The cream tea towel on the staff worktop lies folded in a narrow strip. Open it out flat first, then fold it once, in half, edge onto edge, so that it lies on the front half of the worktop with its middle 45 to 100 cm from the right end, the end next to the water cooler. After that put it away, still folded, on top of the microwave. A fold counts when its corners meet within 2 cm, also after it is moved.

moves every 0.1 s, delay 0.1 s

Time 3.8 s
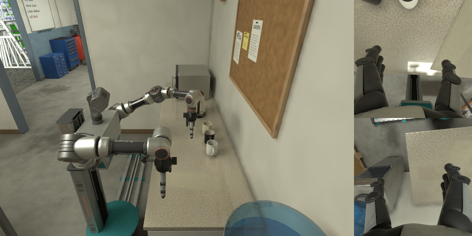C529 R489676424500600500500500600126t500425645i523574647m500574647r477574647e407620410 L527691555500600500500500400126t500576645i523426647m500426647r477426647e467647611

hold
Li500498499r500498499
Li500490495r500490495
Li500486493r500486493
Li500480489r500480489
Li500485491r500485491
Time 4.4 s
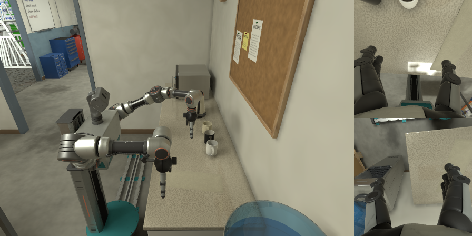C529 R489676424500600500500500600126t500425645i523574647m500574647r477574647e407620410 L527691555500600500500500400126t500576645i523415641m500426647r477415641e467647611

Li500487491r500487491
Li500491493r500491493
hold
hold
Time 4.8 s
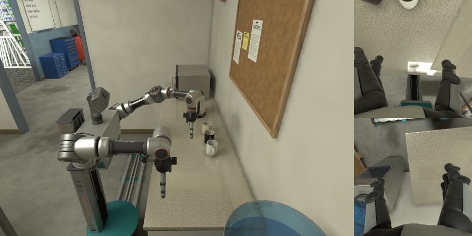C529 R489676424500600500500500600126t500425645i523574647m500574647r477574647e407620410 L527691555500600500500500400126t500576645i523399631m500426647r477399631e467647611

Ri500503499r500503499
Ri500511495r500511495
Ri500517491r500517491
Ri500521487r500521487
Ri500516489r500516489
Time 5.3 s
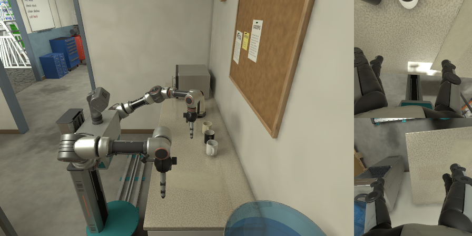C529 R489676424500600500500500600126t500425645i523589639m500574647r477589639e407620410 L527691555500600500500500400126t500576645i523398630m500426647r477398630e467647611

Ri500511492r500511492
Ri500507495r500507495
Ri500505496r500505496
hold
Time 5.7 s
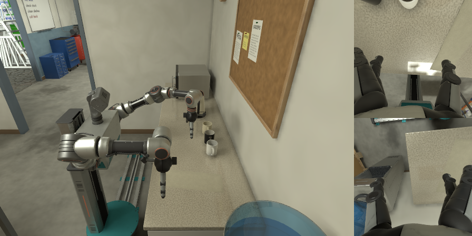C529 R489676424500600500500500600126t500424645i523602630m500574647r477602630e407620410 L527691555500600500500500400126t500576645i523398630m500426647r477398630e467647611

B500497502
Ri500502498r500502498 B500489508
B500478516
B500466523
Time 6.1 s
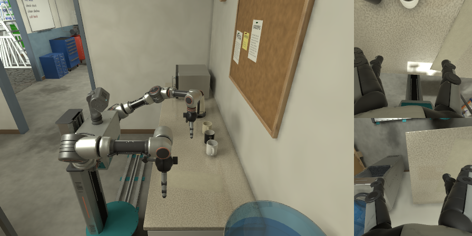C529 R491675423500600500498500600126t500424645i523600631m500574647r477600631e408620408 L527691555500600500502500400126t500576645i523398630m500426647r477398630e467647610

B499456530
B497448536
Ri500503497r500503497 B496442540
B495438543
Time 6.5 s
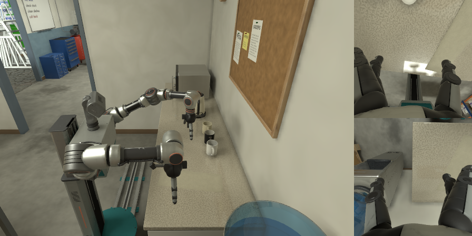C529 R501676415500600500489500599126t500424645i523601631m500574647r477601631e419620395 L524691550500600500511500401126t500576645i523398630m500426647r477398630e460647601

B492436546
B489435546
B487437545
B486441542
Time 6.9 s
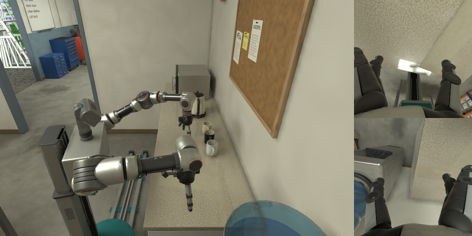C529 R514676406500600500475500597126t500424645i523601631m500574647r477601631e435620375 L518691543500600500525500403126t500576645i523398630m500426647r477398630e448647585

B486447538
B486455533
B488464528
B491473521
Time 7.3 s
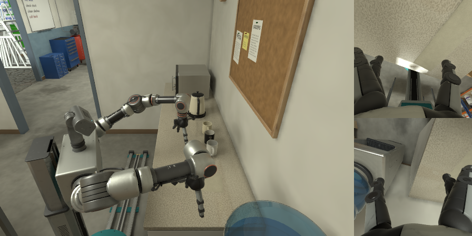C529 R522676400500600500465500594126t500424645i523601631m500574647r477601631e448620360 L510691536500600500536500407126t500576645i523398630m500426647r477398630e436647569

B493483513
hold
hold
hold
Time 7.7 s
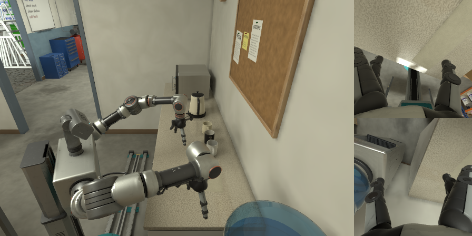C529 R523676398500600500462500592126t500424645i523601631m500574647r477601631e453620354 L508690534500600500539500408126t500576645i523398630m500426647r477398630e431647564

hold
hold
hold
hold
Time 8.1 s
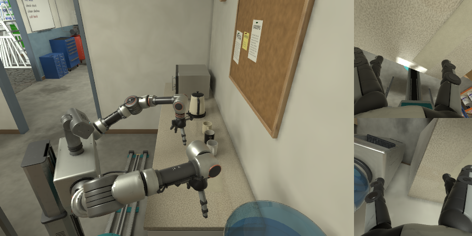C529 R523676399500600500462500592126t500424645i523601631m500574647r477601631e453620355 L508691535500600500539500408126t500576645i523398630m500426647r477398630e431647564

hold
hold
R500500499
R499500495500501500500
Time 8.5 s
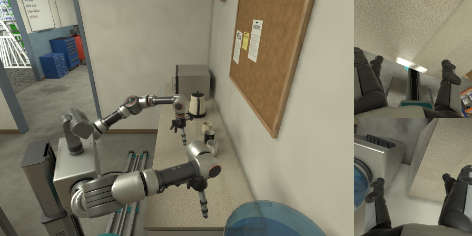C529 R523676399500600500462500592126t500424645i523601631m500574647r477601631e453620355 L508691535500600500539500408126t500576645i523398630m500426647r477398630e431647564

R498499490500503499500
R497499483500505499500
R495500476500507499500
R494501469501509499500
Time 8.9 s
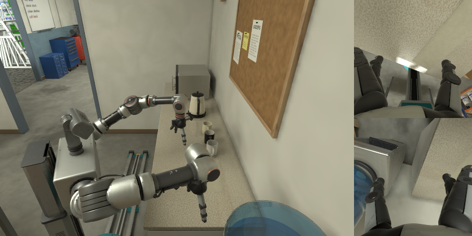C529 R522675393501600500467500594126t500424645i523601631m500574647r477601631e450621352 L508691535500600500539500408126t500576645i523398630m500426647r477398630e431647564

R492502464501510499500e484512475
R490505461501511499500e482516472
R488510460501512499500e480519471
R486514460502513499500e480522470
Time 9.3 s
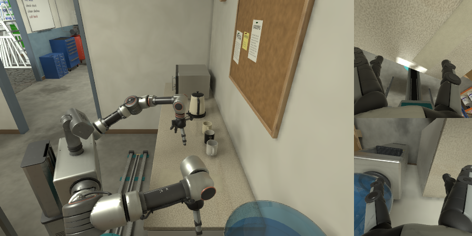C529 R518678375504600502484499599126t500424645i523601631m500574647r477601631e441628338 L508691535500600500539500408126t500576645i523398630m500426647r477398630e431648564

R486518461502513500500e481527469
R486523464503513501500e483532470
R487529470503513501500e486536472
R488533477503511502500e490539475
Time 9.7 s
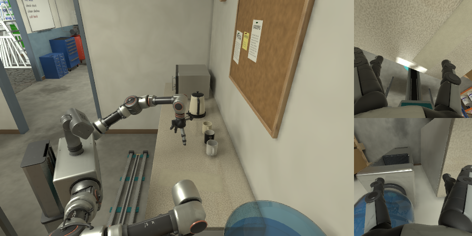C529 R513686361504600506502494600126t500424645i523601631m500574647r477601631e435638328 L508691535500600500539500408126t500576645i523398630m500426647r477398630e431647564

R491535485503510502500e495543478
R494536494503508502500e501546482
R498537503502506501500e508546487
R502535512501505501500e512545491
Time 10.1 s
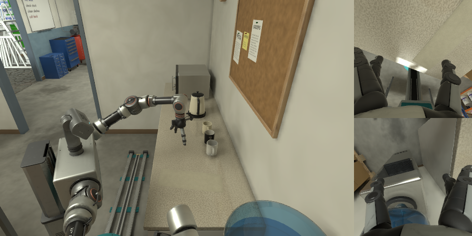C529 R509704357504599511517489598126t500424645i523601631m500574647r477601631e433662316 L508690535500600500539500408126t500576645i523398630m500426647r477398630e431648564

R505531520501504500500e517542496
R508526526500502499500e523540501
R511520531499500498500e529535506
R512515536498500497500e530527510
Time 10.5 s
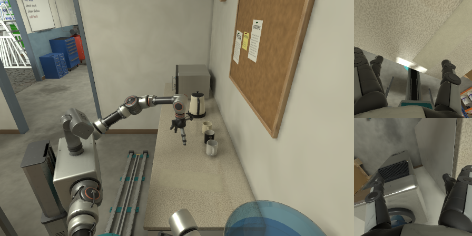C529 R512714366505599511520488597126t500424645i523601631m500574647r477601631e440675316 L508690535500600500539500408126t500576645i523398630m500426647r477398630e431647564

R514509538497499495500e531521513
R514503538496498494500e532516516 Le500500500
R513498538496498493500e532511517
R512493536496499492500e529503518 Le500500500
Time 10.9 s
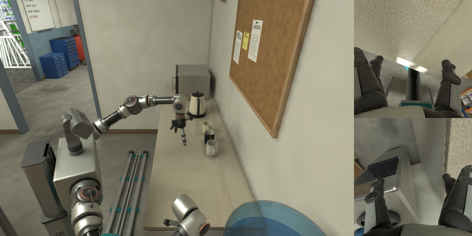C529 R518718382512599506518491598126t500424645i523601631m500574647r477601631e453685321 L508691535500600500539500408126t500576645i523398630m500426647r477398630e431647564

R511491534496499492500e527499518
R510488531495499491500e524495518 Le500499500
R509488527495499491500e520493517
R507487523496499492500e516492514
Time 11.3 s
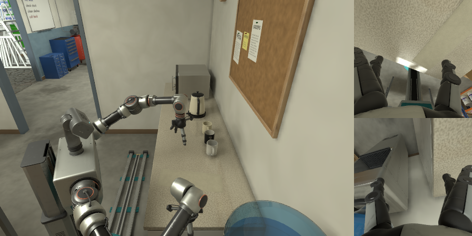C529 R523713397526596499516497599126t500424645i523601631m500574647r477601631e468685331 L508691535500600500539500408126t500576645i523398630m500426647r477398630e431647564

R506487520497499493500e514491513
R505489516498499494500e510493509
R503491512498499495500e508494508
R502494507499500496500
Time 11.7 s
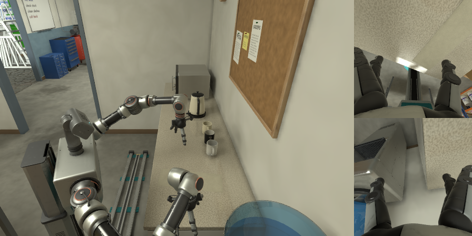C529 R526708405535594495514500599126t500424645i523601631m500574647r477601631e473681336 L508690535500600500539500408126t500576645i523398630m500426647r477398630e431647564

R501497503
R500499501
hold
hold
R505502511t500504500i500502498m500496500r500502498 L496504496500502498500t500496500m500504500
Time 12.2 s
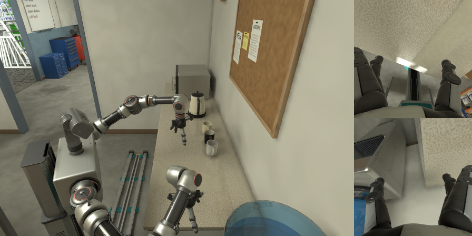C529 R526707405537593495514500599126t500424645i523601631m500574647r477601631e473681337 L508691535500600500539500408126t500576645i523398630m500426647r477398630e431647564

R512504524t500509500m500491500 L492508492500505497500t500491500m500510500
R518506537499500500500t500512500m500489500 L489512489499507496500t500488500m500512500
R522507545t500510499i500502498m500489499r500502498 L487516487499508494500t500490500m500511500
R523507549t500508499m500489499 L485517485499509493500t500492500m500511500
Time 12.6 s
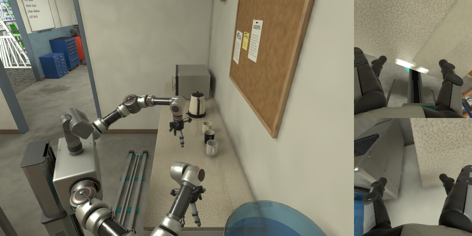C529 R532709417536593494514500599111t500434645i523601631m500563647r477601631e484681349 L504695531505600500531498405111t500566645i523398630m500437647r477398630e427647570

R523506550t500507500m500489500e526496544 L484516484499510493500t500493500m500511500
R523507550t500506500m500488500 L484516483500510493500t500494499m500511499
R524507549t500507500m500487500 L484517483500509494500t500494499m500511500
R525507550t500507500m500488500 L484517483500509494500t500493499m500512500
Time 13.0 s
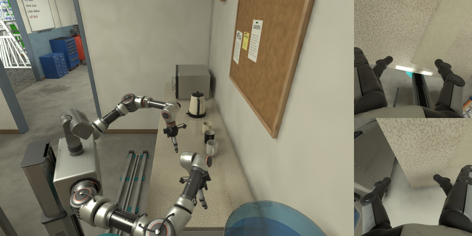C529 R542712439536593494515501599089t500442645i523600632m500549647r477600632e494680370 L498702523516599498517495401089t500558645i523398630m500450646r477398630e423649577

R525507550t500508500m500488500 L484517484501509493500t500492500m500512500
R524507550t500509500m500495500 L484517484501510493500t500491500m500505500
R524508549t500509500m500495500 L484517484501510493500t500491500m500505500
R524508550t500510500 L484518484501509494500t500491500
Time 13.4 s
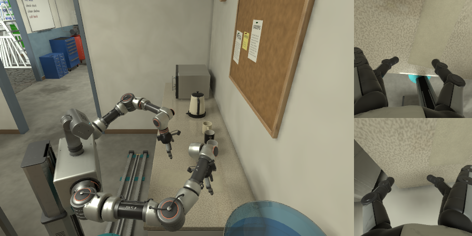C529 R551715458536593494515501599071t500449645i523600632m500538647r477600632e499680387 L492709517525597497504496400072t500551645i523398630m500461647r477398630e421649580

R524510549t500509500m500498500 L485519484501508494500t500491500
R522514546t500500499m500499500 L486522485501507494500t500501500e501501501
R520518541t500505499i500501499m500488498r500501499 L487525486501506495500t500495500i500501500m500513498r500501500e503502499
R517522533t500502500i500503498m500499500r500503498 L489528488501505497500t500498500i500499499m500501500r500499499e505506498
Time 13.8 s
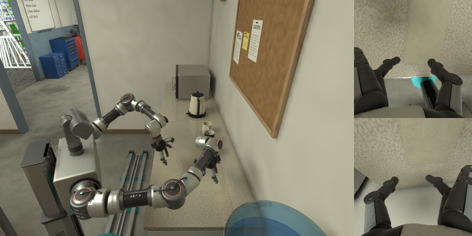C529 R561719479536593494515501599060t500458645i523600632m500536647r477600631e500680411 L486717510534594496491498400061t500543645i523398630m500464647r477398630e421650581

R514526526t500505500m500502500 L492529491501503498500t500495500
R511525519 L495525494m500499500
R507521513 L496521496t500497500i500497497m500497500r500497497
R504511506 L498512497
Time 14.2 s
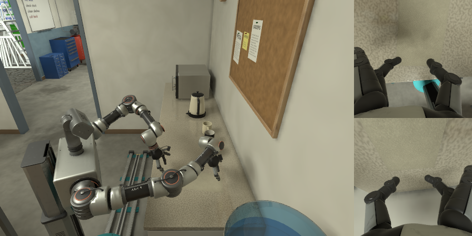C529 R567730491536593494515501599055t500461645i523602630m500534646r477602630e497683428 L482729506537593495486500401055t500540645i523400631m500467646r477400631e423654580

R501504502 Lt500498500i500497497r500497497
L499500500500501500500
R500500499
hold
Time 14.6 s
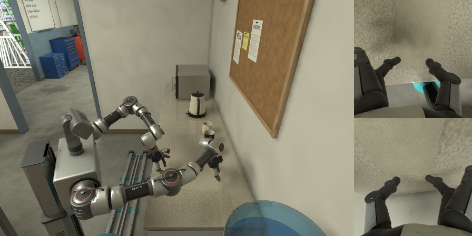C529 R568733493537593494514500599055t500462645i523602629m500535646r477602629e496684430 L481732505537593495486500401055t500538645i523400631m500465646r477400631e424655580

R500501500 L500501500
R500508500 L500508500
R500515500 L500516500
R501517500 L500518500
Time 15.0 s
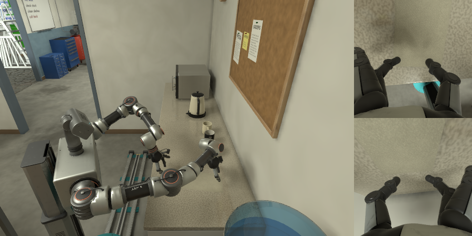C529 R568735493537593494514500599055t500462645i523602629m500535646r477602629e497686430 L481734505537593495485500401055t500537645i523400631m500465646r477400631e425657580

R501515500500499500500 L500516500
R500513500 L499514500499499500500
R500510500 L500511500
R500506500 L500506500500500500500
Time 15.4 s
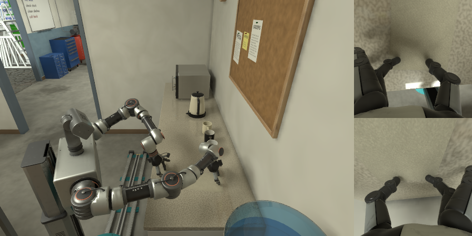C529 R568741493537593495514500599055t500462645i523602629m500535646r477602629e497688429 L481741505537593494486500401055t500537645i523400631m500465646r477400631e426660580

hold
Rt500501500m500501501
hold
hold
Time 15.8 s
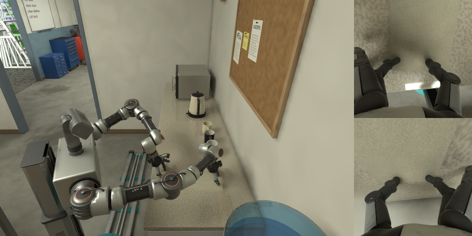C529 R568741493537593495514500599055t500462645i523602629m500535646r477602629e497689429 L481741505537593494486499401055t500537645i523400631m500464646r477400631e426660580

Rt500503500m500498501 Lt500497500i500498498m500503501r500498498
Rt500505500m500495500 Lt500495500m500505501
Lm500505500
Rt500505500m500495500 L501504500t500495500m500505500
Rt500505500m500496500 Lt500495500m500505500
Rt500505500m500496500 Lt500495500m500505500
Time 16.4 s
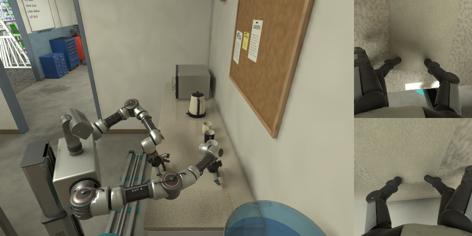C529 R567741493537593495514500599049t500466645i523602629m500532646r477602629e497689429 L481741505537593494486500401049t500534645i523401632m500467647r477401632e426660580

Rt500505500m500496500 Lt500495500m500505500
Rt500505500m500496501 Lt500495500m500505500
Rt500505500m500496501 Lt500494500m500505500
Rt500505500m500496500 Lm500505500
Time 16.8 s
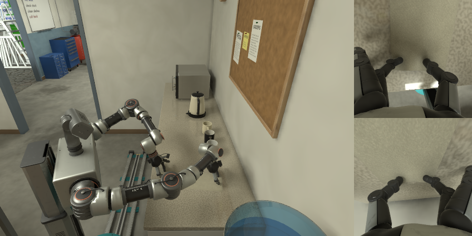C529 R567741493537593495514500599043t500469645i523602629m500529646r477602629e497689429 L481741505537593494486499401042t500531645i523401632m500471647r477401632e426660580

Rt500505500m500495500 Lt500494500m500505500
Rt500505500m500495500 Lt500499500m500505500
Rt500506500 Lm500505500
Rt500506500m500495500 Lm500505500
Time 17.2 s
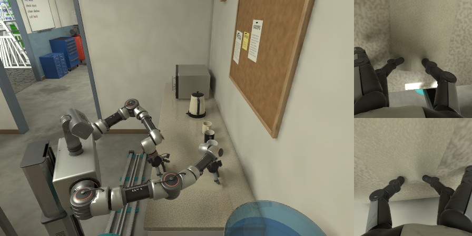C529 R567741493537593495514500599038t500473645i523602629m500528647r477602629e497689429 L481741505537593494486499401038t500529646i523401632m500473647r477401632e426660580

Rt500506500m500495500 Lm500506500
Rt500506500m500495500
Rt500506500m500495500 Lm500502499
Rt500506500m500495500 Lt500487496i500498498m500517494r500498498
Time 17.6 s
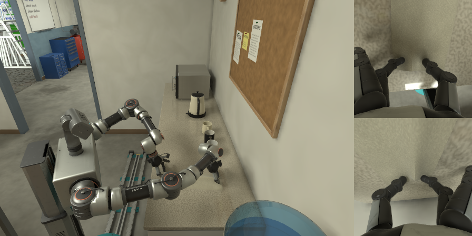C529 R567741493537593495514500599029t500477645i523602629m500524647r477602629e497689429 L481741505537593494486500401037t500530645i523401632m500475647r477401632e426660580

Rt500506500m500495500 Lt500477492i500501501m500532486r500501501
Rt500506500m500495500 Lt500470487i500504503m500539479r500504503
Rt500506500m500495500 Lt500476490i500506505m500528485r500506505
Rt500507500m500494500 Lt500481492i500506505m500521489r500506505
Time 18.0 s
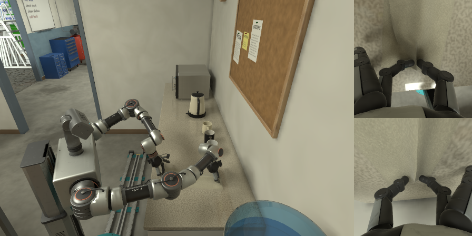C529 R567741493537593495514500599021t500482646i523602629m500520647r477602629e497689429 L481742505537593494486500401000t500514641i523403634m500497638r477403634e427661580

Rt500501499 Lt500481492i500507505r500507505
R502505500m500494499 Lt500480491i500504503m500523487r500504503
Rm500493499 Li500502501r500502501
Lt500479490m500524486
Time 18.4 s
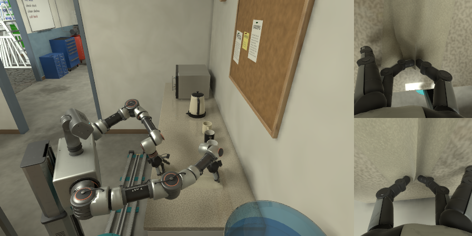C529 R568741493537593495514500599015t500485645i523602629m500517647r477602629e497689429 L481742505537593495486500401000t500514642i523411640m500497640r477410640e426660580

Lr500501501
Rm500495500 Lt500478489i500503502m500525485r500504502
Rm500495500 Li500505503r500505503
Rm500495500 Lr500504502
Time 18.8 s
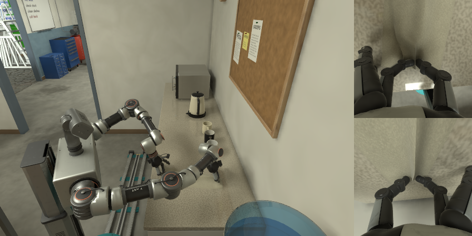C529 R568741493537593495514500599011t500484645i523602629m500513647r477602629e497689429 L481742505537593495486500401000t500513642i523412641m500497640r477411640e427660580

Rm500495500 Li500502501r500505503
Rm500495500 Li500501501
Rm500494500 Li500501501r500505503
Rm500494500 Li500501500
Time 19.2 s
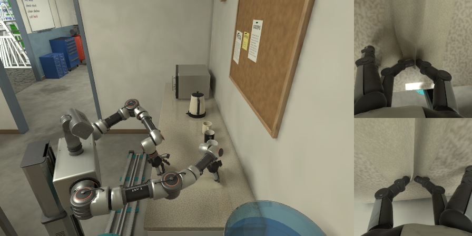C529 R568741493537593495514500599008t500484645i523602629m500509647r477602629e497689429 L481742505537593495486500401000t500514642i523415643m500497640r477413641e427660579

Rt500506498i500499501m500491496r500499501 Li500497498r500504502
Rt500517493i500495504m500477487r500495504 Li500497498
Rt500526487i500494505m500465475r500494505 Li500501500r500504502
Rt500527485i500494505m500464473r500494505 Li500501501r500505503
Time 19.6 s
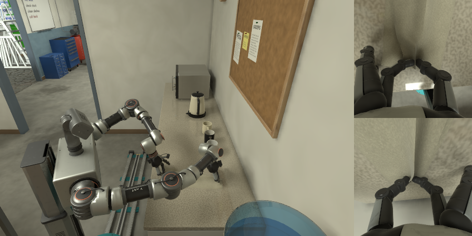C529 R568741493537593495514500599000t500488643i523599632m500504645r477599632e497689429 L481742505537593495486500401000t500514642i523415642m500497640r477413641e427660579

Rt500524487i500494505r500494505 Li500502501r500506503
Ri500494505m500465474r500494505
Ri500493505r500493505 Li500499499r500505503
Ri500493504r500493504 Li500501500r500506503
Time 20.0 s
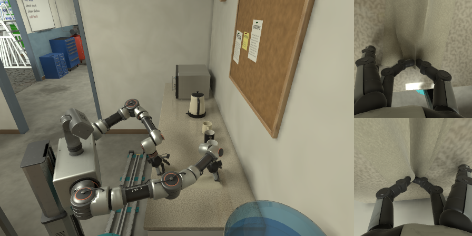C529 R568741493537593495514500599000t500489643i523593637m500504645r477593637e497689429 L481742505537593495486500401000t500514642i523417643m500497641r477414641e427660579

Ri500495503r500495503
Ri500494503r500494503 Li500503501r500505502
Ri500493504r500494504 Li500503501r500506503e501512504
Rr500494503 Li500504501e501525509
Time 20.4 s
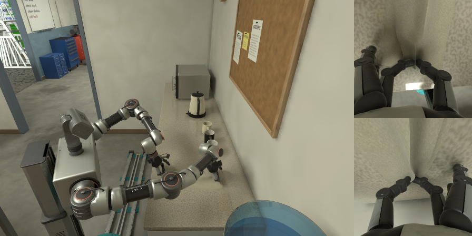C529 R568741493537593495514500599000t500489643i523586641m500504645r477585642e497689429 L481742505537593495486500401000t500514643i523418644m500497641r477415642e427660579

Ri500494503 Li500503501r500507503e501532510
Ri500496502r500499500 Li500502501e500533510
R501498498i500496502r500498501 L500496499r500507503e499521507
R502489497499500499500i500495502r500497501 L500487498499500499500r500506503
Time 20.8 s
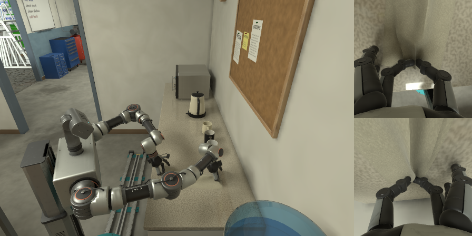C529 R568741493537593495514500599000t500489643i523584642m500504645r477581644e497689429 L481741505537593495486500401000t500514643i523422645m500497641r477417642e427671583

R502479496500500498500m500466475 L499478497499500498500t500478489r500504502
R500472495500500498500t500517492i500496502m500473483r500497501 L497473496499500498500t500483493i500502501m500518491r500503502
R499469493499500498500t500511496i500495502m500481490r500496502 L496469494499500498500t500489496i500504502m500510496r500504502
R500467492499500498500t500509497i500497501m500484492r500498501 L497468492500500498500t500491497i500502501m500508498r500502501
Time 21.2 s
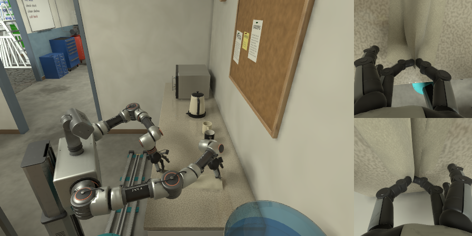C529 R568732491539592495514500599000t500489643i523578645m500504645r477577645e497685427 L480732504539592494486500401000t500514643i523423645m500497641r477423645e426669584

R500467487500500498500 L497466487500500498500t500490496
R499466480500500498500t500510496i500501500m500483491r500501499 L496466481500500498500i500498499m500509497r500499499
R497467472500500498500 L495468472500500497500
R496470465499501498500r500502499 L494471465t500489495m500509496r500498499
